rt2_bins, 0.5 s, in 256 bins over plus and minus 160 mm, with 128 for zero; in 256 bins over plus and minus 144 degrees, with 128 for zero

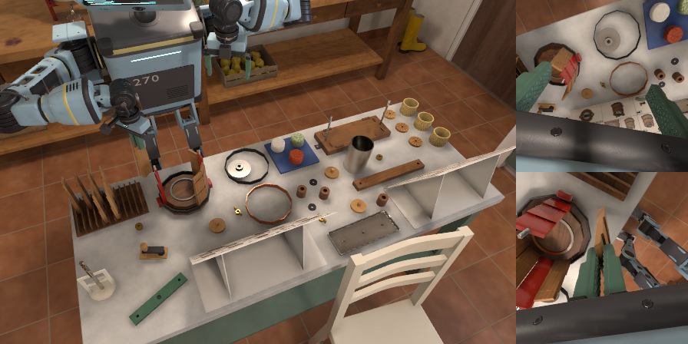R 370 -141 233, 0 0 -100, -76 -65 0, 6. L 362 186 429, 0 0 -100, 49 87 0, 110. Base. Camera 1258 -109 1094, -57 26 -78, 39 92 3

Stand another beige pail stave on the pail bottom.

0 127 211 128 128 128 82 255 128 128 128 128 128 128 0 128 128 128
